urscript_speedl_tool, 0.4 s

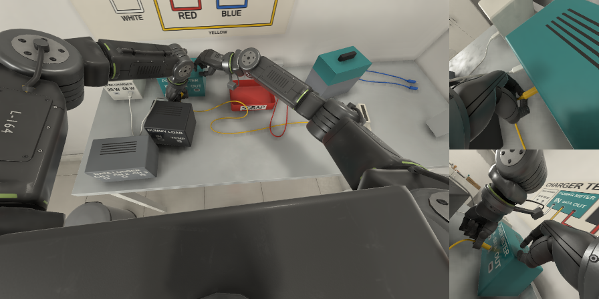R -93 449 530, -56 79 24, -73 -61 30, 0, tips 13 33 101, 13 53 105, 6 37 62, -8 34 56, -18 33 50. L -160 533 480, 36 91 18, 93 -37 4, 0, tips 12 -36 89, 16 -41 91, 6 -38 53, -9 -36 47, -18 -35 43. Base. Head -7 64. Camera 560, 0 90 44, 100 0 0

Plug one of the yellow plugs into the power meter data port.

speedl(in_tool([0.001, -0.002, 0.001, 0.00, 0.00, 0.00]), a=5) # right
rq_move(146) # right
set_thumb([0.000, 0.000, 0.000]) # right
set_index([0.000, 0.000, 0.000]) # right
set_middle([0.000, 0.000, 0.000]) # right
set_ring([0.000, 0.000, 0.000]) # right
set_little([0.000, 0.000, 0.000]) # right
speedl(in_tool([0.011, 0.000, 0.001, 0.00, 0.00, 0.00]), a=5) # left
rq_move(255) # left
set_thumb([0.000, 0.000, 0.000]) # left
set_index([0.000, 0.000, 0.000]) # left
set_middle([0.000, 0.000, 0.000]) # left
set_ring([0.000, 0.000, 0.000]) # left
set_little([0.000, 0.000, 0.000]) # left
set_base([0.000, 0.000, 0.000])
set_head([0.00, 0.00])
